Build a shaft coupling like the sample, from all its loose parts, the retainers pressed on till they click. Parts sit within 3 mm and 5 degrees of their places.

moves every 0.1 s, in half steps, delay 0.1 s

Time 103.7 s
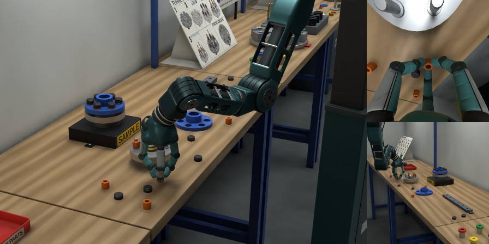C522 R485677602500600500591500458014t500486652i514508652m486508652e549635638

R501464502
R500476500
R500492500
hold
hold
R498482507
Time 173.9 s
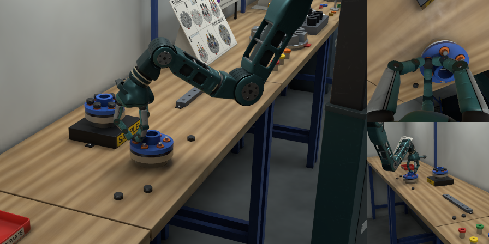C522 R468664632500600500600500504017t500484652i516509652m487508652e542636652

R502510499i486490492m513494493
R502512499i486490492m513494493
R502514499i486490492m512494493
R502514499i486490492m512494494
R503514500i486490492m512494494
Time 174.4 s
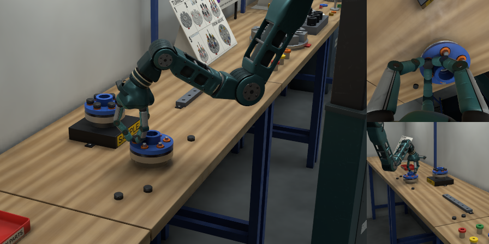C522 R468665632499600500600501504017t500483652i516509652m487508651e543636652

Ri486490492m512494494
Rt501512494i486490492m512494494
Ri487490492m512494494
Rt500509496i490492495m509496496
R501510502t500503499i496497499m503498499
R501506502t500499500i500500501m499500500
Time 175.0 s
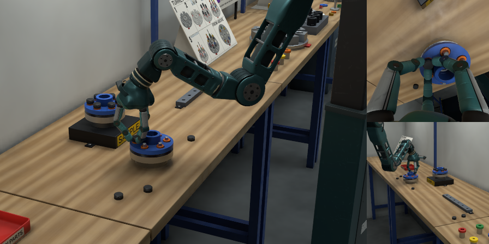C522 R468665632499600500600501504017t500483652i516509651m487508651e543636652

R501504502t500499500i501501500
R502502499t500498500m499501500
R502500499
R500496500
R501494502
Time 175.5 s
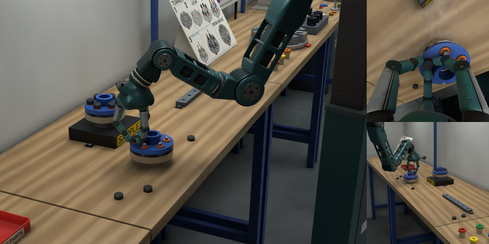C522 R468666632500600500600500504022t500480652i518510652m485509651e543636652

R500490503t500498500i502501500m498501500
R500488500
R500484500
R500478500t500498500m498501500
R499470498t500497500i502501501m496502501
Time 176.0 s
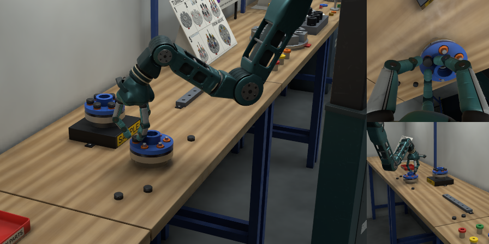C522 R469662632500600500600500504026t500478652i519511652m483510651e542636652

R503456488t500496500i503502501m495503501
R509446471
R513460440t500498500i502501500
R519486411502498499500m498501500
R524518398
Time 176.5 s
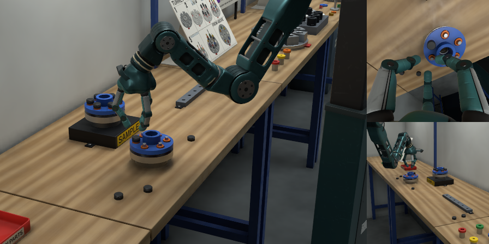C522 R470652623500600500600500504034t500474653i522513653m478513652e538633648

R527540398
R527558405
R523568413
R518568430
R512562446
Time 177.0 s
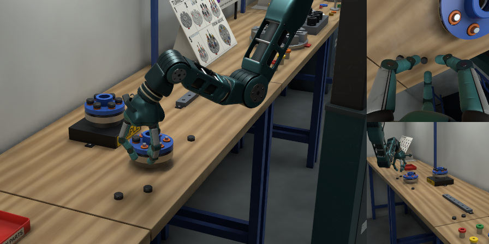C522 R477665598500600501600500505036t500474653i522513652m477513652e542632637

R508548467498498501500
R504534485
R502518496
hold
hold
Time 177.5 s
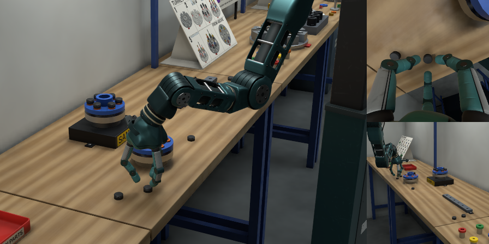C522 R478675592500600500600500505036t500474653i522513652m477513652e544632635

R500500500
R500502500
R500512500
R502522499
R502526499
R502524499t500503500i498499500m502499500
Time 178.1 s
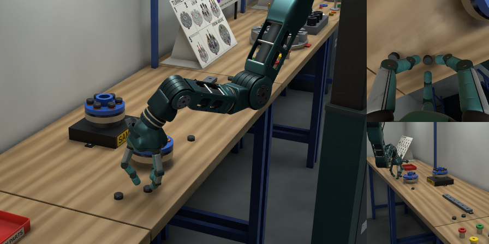C522 R478677592500600500600500505036t500474653i522513652m477513652e545632635

R499518498t500505500i496497500m504498500
R500510500t500505500
R500504500t500505500i496497500m504498500
Rt500505500i496497500m504498500
Rt500505500i496498500m504498500
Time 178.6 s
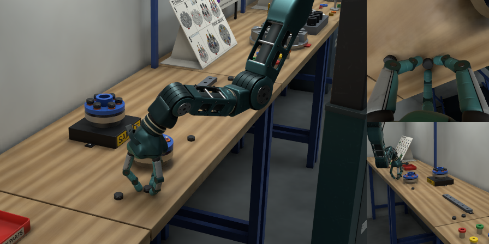C522 R478681591500600500600500505027t500479653i519511652m481511652e545633635

Rt500505500i496497500m504498500
Rt500500499i499500500m504498500
R500504500t500502499i498499499m501499499
R500500500t500506497i492496496m507496496
R498496501t500511495i487492493m512493493
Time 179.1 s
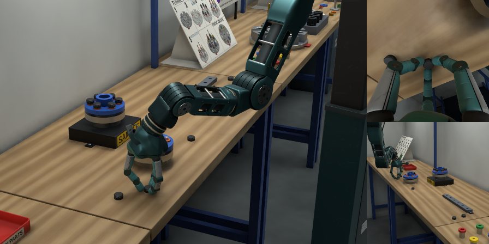C522 R478681591500600500600500505021t500482653i517510653m484509653e545633635

R500486500t500513494i484491491m515492492
R500476500i485491492
R502466499
R500462500
R500474500
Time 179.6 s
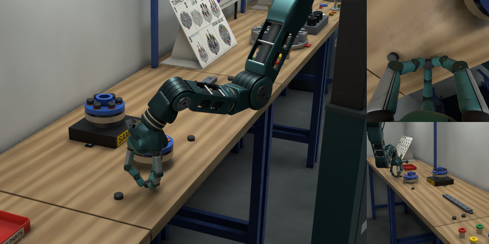C522 R478676591500600500600500505017t500484652i515509652m485508651e545632635

hold
hold
hold
R502480513
R504458529
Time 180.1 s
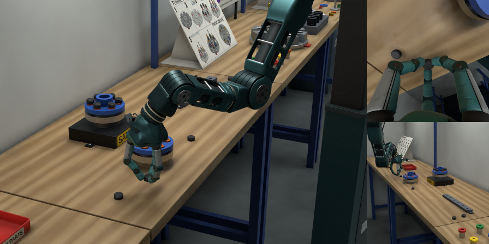C522 R478673591500600500600500505017t500484652i515509652m485508651e544632634

R510452557
R515456581500498500500
R517466594
R519476596502498499500
R517488590
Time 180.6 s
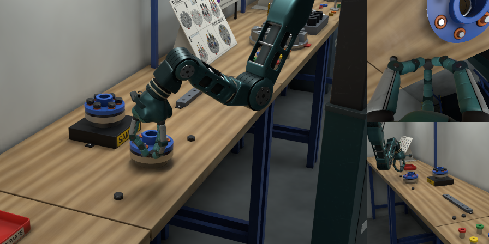C522 R481662607499600499600501506017t500484652i515509652m485508651e547636642

R512496576502498499500
R509502553
R507504532
R503508518
R500508507
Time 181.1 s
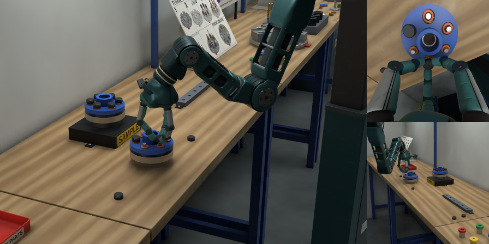C522 R485661625500600500600500507017t500484652i515509652m485508651e552640651

hold
R499502498i486490492m513492493
Ri486490492
Ri486490492
Ri486490492
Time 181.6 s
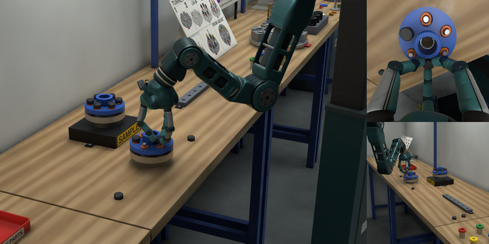C522 R484662626500600500600500507017t500484652i515509652m485508651e552640651

Ri486490492
R501502502i486490492
R501506502i486490492
R500508500i486490492
R502508499i486490492
Ri486490492
R501504502i486490492
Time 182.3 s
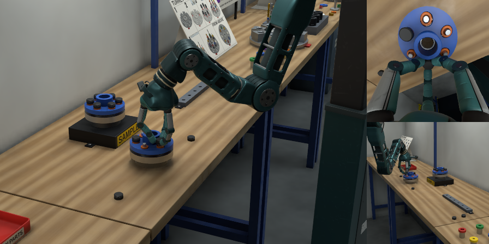C522 R485664625500600500600500507017t500484652i515509652m485508651e553640652

Ri486490492
Ri486490492m512492494
Ri486490492
Ri486489492
R500502500i486489492m513492493
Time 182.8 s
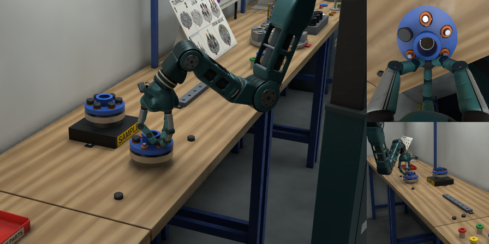C522 R485664626500600500600500507017t500484652i515509652m485509652e553640652

R502506499i486489492
R502508499i486489492m513492493
R500510500i486489492m513492493
R500512500i487490492m513492493
R500512500i487490492m513492493
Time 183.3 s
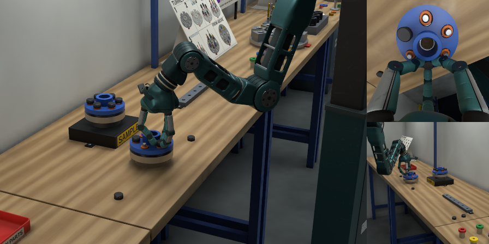C522 R485665625500600500600500508017t500484652i515509652m485509652e554641652

Ri487490493
Ri487490493
Ri487490493
R501510502499498498500i487489493
Ri487489493
Ri487489493
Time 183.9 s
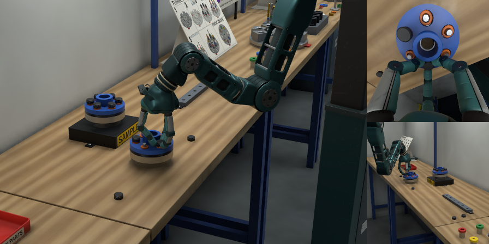C522 R485666625499600500600501508017t500484652i515509651m485508652e554641652

Rt500509496i490492495m510494495
R500508500t500503499i497497499m503498499
R500504500t500499500i501500500m499500500
R500502500t500499500
R500500500t500498500i501501500m499501500
R500498500
R501496502
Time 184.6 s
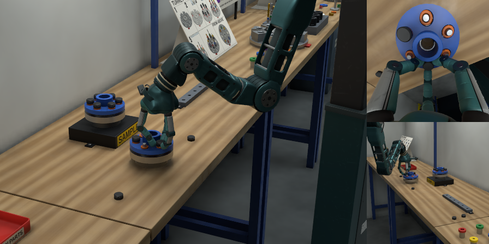C522 R485666625500600500600500508021t500482652i517510652m484509652e554641652

R501494502
R500492500t500498500i502501500m498501500
R499488498
R500484500
R500478500t500498500
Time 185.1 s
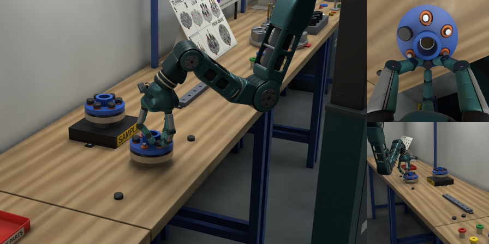C522 R485664625500600500600500508025t500480652i518510652m482510652e553640652

R500472503500502500500t500497500i502501500m498501500
R504458509500506500500t500495500i504502500m496502500
R511450522500510500500
R526460548500514500500
R540480575502516499500
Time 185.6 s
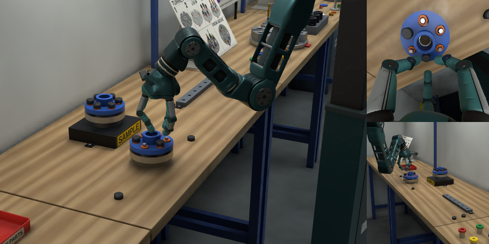C522 R486655628499600500600501504033t500475652i521512652m479512652e550639651

R547504590502518499500
R545522594502518499500
R543536592502518499500
R542544586500518500500
R541552582500520500500
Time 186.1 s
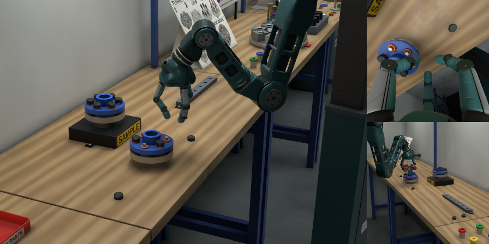C522 R497656650500600500599500488035t500474652i523513652m478513652e561644660

R539556576502520499500
R534556562502518499500
R526552545500518500500
R515544526501514502500
R505534514503510500500
